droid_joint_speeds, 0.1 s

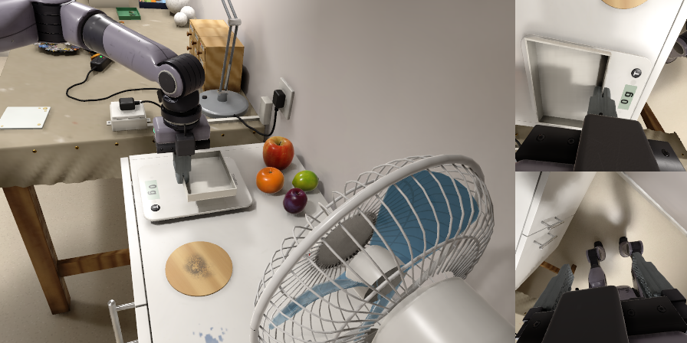R joints 101 -2 -81 78 -81 101 -98, 399 57 1015, 0 0 -100, 0 -100 0, 94. L joints 62 91 -68 97 90 -84 -40, 351 542 869, 0 0 -100, -71 -71 0, 1. Torso joints 327. Camera 696 58 1351, -29 74 -61, 89 44 11

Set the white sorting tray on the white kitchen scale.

[0.00, 0.00, 0.00, 0.00, 0.00, 0.00, 0.00, 0.00, -0.09, 0.17, -0.09, 0.09, 0.05, 0.19, -0.07, 1.00, 0.000]
